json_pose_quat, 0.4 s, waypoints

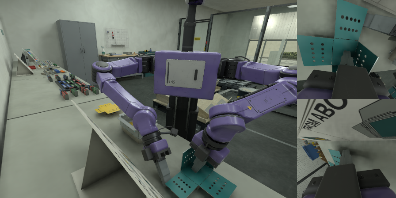R 582 8 19, 44 50 -74, -49 -56 -67, 0. L 520 96 42, -13 -23 -97, -52 -81 26, 0. Base. Camera 932 48 426, -90 -27 -35, -29 96 2
{"right": {"position": [0.582, 0.008, 0.019], "rotation": [0.336, -0.874, 0.327, -0.127], "gripper": 0.000}, "left": {"position": [0.520, 0.096, 0.042], "rotation": [0.128, 0.951, -0.278, -0.031], "gripper": 0.000}, "base": [0.000, 0.000, 0.000]}

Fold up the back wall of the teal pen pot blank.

{"right": {"position": [0.581, 0.015, 0.047], "rotation": [0.338, -0.886, 0.292, -0.121]}, "left": {"position": [0.519, 0.097, 0.028], "rotation": [0.128, 0.951, -0.279, -0.035]}}
